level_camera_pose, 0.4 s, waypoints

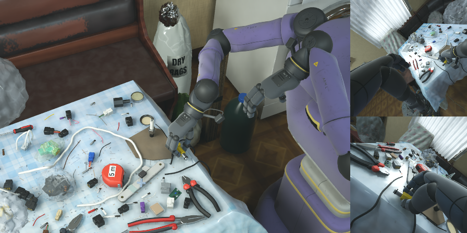R 70 1290 1037, 0 99 -16, -83 -9 -56, 13, tips 17 26 105, 26 55 107, 7 55 107. L 273 987 948, 0 100 0, 90 0 44, 83, tips 17 11 104, 26 -92 107, 7 -92 107. Camera 1315, 3 74 67, 100 -4 0
R518822509500599484417491444013t500500500i500500500m500500500 L568747487500600500590500544083t500500500i500500500m500500500

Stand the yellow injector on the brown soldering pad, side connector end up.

R514809509465594502437478426000t503523491i500482492m500490496
